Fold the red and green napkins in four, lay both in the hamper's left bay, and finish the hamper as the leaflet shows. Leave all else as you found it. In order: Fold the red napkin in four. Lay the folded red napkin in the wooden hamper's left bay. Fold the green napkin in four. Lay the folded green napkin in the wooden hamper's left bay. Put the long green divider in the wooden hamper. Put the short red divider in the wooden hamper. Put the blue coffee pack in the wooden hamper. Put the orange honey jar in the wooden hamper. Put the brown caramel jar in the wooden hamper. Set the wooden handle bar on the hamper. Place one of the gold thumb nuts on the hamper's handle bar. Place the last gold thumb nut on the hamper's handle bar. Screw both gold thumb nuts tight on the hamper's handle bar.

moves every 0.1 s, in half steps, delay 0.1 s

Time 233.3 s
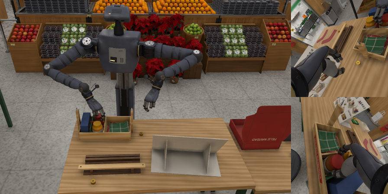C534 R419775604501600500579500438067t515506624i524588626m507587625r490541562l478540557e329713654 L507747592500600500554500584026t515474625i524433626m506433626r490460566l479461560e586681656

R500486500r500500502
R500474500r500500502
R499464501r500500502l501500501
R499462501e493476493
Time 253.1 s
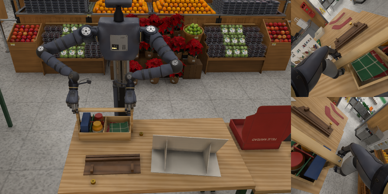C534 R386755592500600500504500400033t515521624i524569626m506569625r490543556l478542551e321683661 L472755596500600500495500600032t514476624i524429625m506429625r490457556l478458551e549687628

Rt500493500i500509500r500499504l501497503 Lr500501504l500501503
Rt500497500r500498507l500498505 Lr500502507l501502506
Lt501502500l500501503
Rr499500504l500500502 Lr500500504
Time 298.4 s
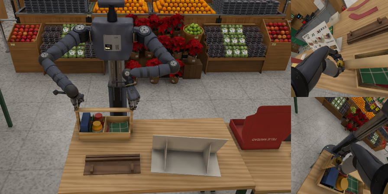C534 R386749593500600500505500600019t513530624i523564625m506563624r490540561l479540555e340678621 L477749596500600500465500594018t517469624i524437624m506435624r490460560l479460554e546691635

R499502501500606500500t505529489i498486495m499488495r500501497l500501498e438504551 L504500499500606500500t501471488i498513496m499513495l500499498
R499500501501606499500t505525491i498488496m500491496l500501498 L503502500500608500500t500473489i498512496m499512495r500499498
R501500501501604499500t505522493i498490497m501492497e435496563 L503502500499604501500t500475490i498511496m500511495l500499499
R501500501501594499500t505519494i498491497m501493497r500501499l500501499 L501502499500592503500t499476491i498511497m500511496r499499499l500499499
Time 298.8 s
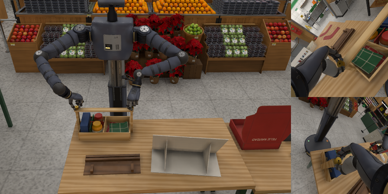C534 R386749592500600500573500568019t513529624i524564625m505563625r490541558l478541552e328679631 L478749597501600501540499592018t517469624i524437625m505435624r490459557l478459552e560679644

R500500503500584500500l500501499 L500502500501584501500e507432487
R500500503499572499500i498492498m500494498r500501499 L499502499500572503500t500474490i498512496r499499499e487428468
R500500503500558497500t506522493i498491497m500493497r500501499 L500502497500558503500m500512495r500498499
R501500501500550497500t506525491i498489496m499491496 L500500497500548500500i498510496
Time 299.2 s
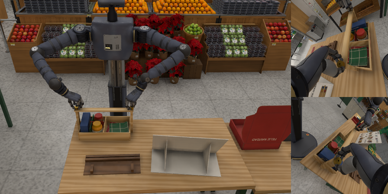C534 R386749592500600500599500517020t513529624i524564625m506563625r490541557l478542551e317677643 L478749597500600500583499555019t516470624i524437625m505435624r490458556l478458551e562665642

R501500501500546500500i498488496r499502499 L501502496500546500500e489486483
R503500503500546500500t506526491m500490496e480484526 L501502496500548500500e499526499
R501500501500554500500t506527490i498486496 L500500497499554501500t500472489i498511497e500552506
R501502501500562500500m500489496 L499502496499560501500t500471488i498512496m500513495e493560501
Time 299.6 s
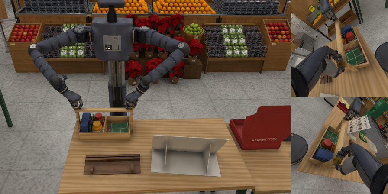C534 R386749592500600500598500482019t513529624i524564625m506563625r490543556l478542551e313675649 L478749597501600500597499523019t516470624i524437624m505435624r490457556l478458551e559662639

R503502503500566500500 L497500497500566503500t500470488
R503502503501566499500i498487495m500490496e489506526 L497500497501566501500t500471488
R503502503501566499500t506525491e492524528 L497502497500566500500
R503502503501566499500t506524491i498488496m500492497e497540528 L496500499500566500500
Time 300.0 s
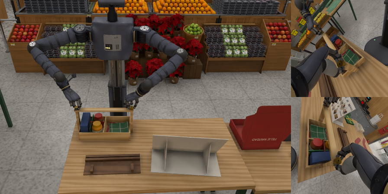C534 R386749592499600500579501439019t513529624i524564625m506563625r489543556l478542551e310673654 L478749596501600500597499477018t516470624i524437625m505435624r490457556l478458551e556671637

R504502504500572500500t507524492e504558527 L496500499500574500500t499472489m500512495
R506502503500584500500e516570518 L496500499501586501500
R504502501499596499500t507524491 L496500499501596501500
R503500500499602499500 L494500500500602500500
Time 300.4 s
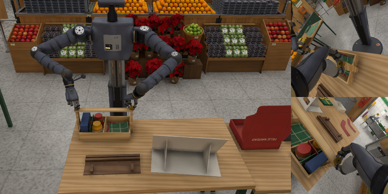C534 R386749593499600501534501406019t513529624i524564625m505563625r489543556l478542551e311684660 L479749596500600500569500428018t516470624i524437624m505435624r490457556l478458551e547673628

R503500500500604500500 L496500501500604500500
R504500499500606500500 L494500503500606500500e422486454
R504500499500590500500 L494500503501590499500
R503500500499552501500 L494500503501552499500t499473489i497510496
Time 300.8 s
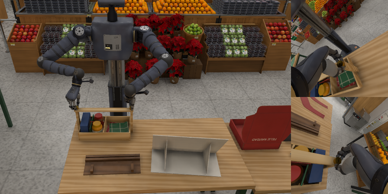C534 R386749593500600500461500408019t514529624i524564625m505562625r489543556l478542551e321699654 L478749596500600499501499400018t516470624i524438624m505435624r490457556l478458551e532673619

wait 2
Rt505521493i498489496m500493497 Lt499476491i498510497m500511496
Rt502509498i499495499m500497499 Lt500490497i500504499m500505498
R503498497t500499500i500501500m500501500 Lt500501500i501500500m500499500
Rt500498500i500502500m500502500 Lt500502500i500498500m500498500
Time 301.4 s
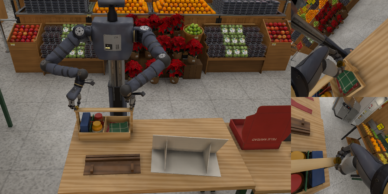C534 R386749593499600500448500415019t514529624i524565625m505563625r489543556l478542551e326704651 L478749596501600499488500401019t516470624i523437624m505435624r490457556l478458551e527672616

Rt500497500i500503500m500503500 Lt500502500i500497500m500497500
Rt501497500i500504500m500504500 Lt499503500i499496500m500496500
Rt501492500i500507500m500510500r500498504l501498502 Lt499508500i500491501m500493501r500502503l500501503
Rt501493500i500506500m501509500r500499503l501498503 Lt499509500m501494501r500501503
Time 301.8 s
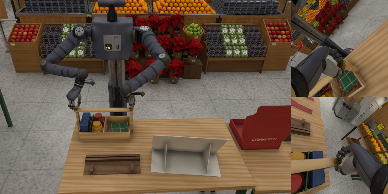C534 R386749593500600500448500414026t513526624i524568625m505566625r489543556l478542551e327704651 L478749596500600500488500401026t516474624i524434625m505432624r490457556l478458551e527672616

Rm501506500r500498507l501498506 Lt499506500r500502507l501502506
Rr500500504 Lt500502500r500500504
R501500501500498500500r500500504 L500498500500498500500t500499500m500499500r500501503l500500503
R500500500500466500500r500500502l500500502 L500500500500466500500r500500502l500500502e518498507
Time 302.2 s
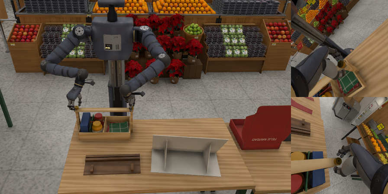C534 R386749593500600500448500415040t514519624i524574625m506574625r490541562l479539556e327704651 L478749596500600500487500401040t515482624i524426626m506426625r490459562l479461556e527672616

R500500500500424500500r500500502l500500502 L501500501500424500500r500500502l500500502
R500498503500400500500e428422541 L503500500500400500500r500500502e567504535
R501498504501394499500r500500501 L501498501499396501500r500500502
R500498503501398499500r500499501 L501498501499398501500
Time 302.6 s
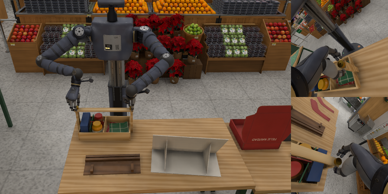C534 R386749592499600500491500400040t514519624i524574625m506574625r490541564l478539559e317695656 L478749596501600500533500405040t515481624i524426626m506426625r490459564l478461559e535672620

R500500503500400497500e465426510 L501500501500402503500r500501501e572496552
R500498500500410497500r500499501e474422492 L500500500500412503500r500501501
R497496497500426497500e489434480 L500498500500424503500
R497498497500434497500e498452476 L500498500500434500500
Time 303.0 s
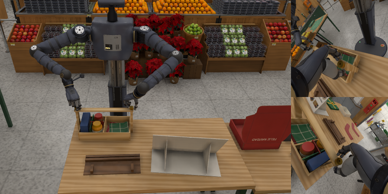C534 R386749593499600501559501419040t514519624i524574625m506574625r490541565l478539559e310680658 L478749596501600500586499449040t515481624i524426626m506426625r490460566l478461559e550672630

R497500500499436499500 L500500500500436500500
R499500499499436499500e508486474 L500500500499436501500
R500500500500436500500 L501500501499434501500e524474524
R501500499500436500500 L501500501500436500500
